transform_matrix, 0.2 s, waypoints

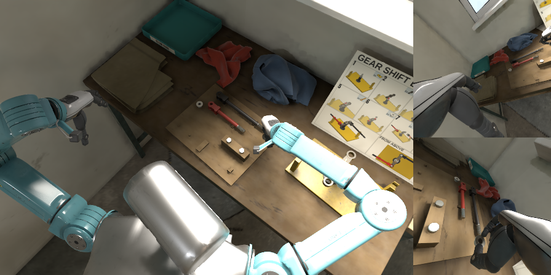R 575 -181 884, 1 -1 -100, 93 36 0, 11, tips 18 28 107, 18 63 108, 7 45 64. L 378 277 1159, 0 0 -100, -100 0 0, 96, tips 15 12 123, 21 -106 124, 4 -106 125. Base. Camera 76 -144 1830, 43 16 -89, 24 -97 -5
right matrix: -0.361 0.932 0.007 0.575 0.932 0.361 -0.011 -0.181 -0.013 0.002 -1.000 0.884; gripper: 0.011; thumb: 0.018 0.028 0.107; index: 0.018 0.063 0.108; middle: 0.007 0.045 0.064
left matrix: 0.000 -1.000 0.000 0.378 -1.000 0.000 -0.003 0.277 0.003 0.000 -1.000 1.159; gripper: 0.096; thumb: 0.015 0.012 0.123; index: 0.021 -0.106 0.124; middle: 0.004 -0.106 0.125
base: 0.000 0.000 0.000

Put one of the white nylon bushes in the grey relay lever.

right matrix: -0.510 0.860 0.008 0.572 0.860 0.510 -0.010 -0.225 -0.013 0.002 -1.000 0.911; gripper: 0.000; thumb: 0.017 0.031 0.105; index: 0.019 0.058 0.106
left matrix: 0.000 -1.000 0.000 0.377 -1.000 0.000 -0.003 0.276 0.003 0.000 -1.000 1.159
